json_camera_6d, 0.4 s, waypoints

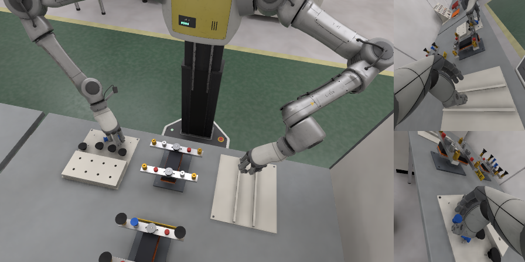R -342 26 996, -5 60 80, 55 69 -48, 34, tips 14 26 134, 26 75 135, 6 76 135, -10 43 71. L 200 129 823, -5 60 80, 98 -11 15, 40, tips 14 -23 134, 26 -79 135, 7 -79 135, -11 -43 71. Base. Camera 860, 5 -60 -80
{"right": {"position": [-0.342, 0.026, 0.996], "rotation": [0.834, -0.415, 0.363, 0.549, 0.687, -0.476], "gripper": 0.034, "thumb": [0.014, 0.026, 0.134], "index": [0.026, 0.075, 0.135], "middle": [0.006, 0.076, 0.135], "ring": [-0.010, 0.043, 0.071]}, "left": {"position": [0.200, 0.129, 0.823], "rotation": [-0.181, -0.793, 0.581, 0.982, -0.113, 0.152], "gripper": 0.040, "thumb": [0.014, -0.023, 0.134], "index": [0.026, -0.079, 0.135], "middle": [0.007, -0.079, 0.135], "ring": [-0.011, -0.043, 0.071]}, "base": [0.000, 0.000, 0.000]}

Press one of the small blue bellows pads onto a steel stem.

{"right": {"position": [-0.342, 0.027, 0.996], "rotation": [0.834, -0.415, 0.363, 0.549, 0.687, -0.476], "gripper": 0.021, "thumb": [0.015, 0.031, 0.134], "index": [0.025, 0.066, 0.135], "middle": [0.006, 0.069, 0.135], "ring": [-0.011, 0.043, 0.071]}, "left": {"position": [0.200, 0.129, 0.824], "rotation": [-0.181, -0.793, 0.581, 0.982, -0.113, 0.152], "gripper": 0.040, "thumb": [0.014, -0.023, 0.134], "index": [0.026, -0.079, 0.135], "middle": [0.007, -0.079, 0.135], "ring": [-0.011, -0.043, 0.071]}, "base": [0.000, 0.000, 0.000]}
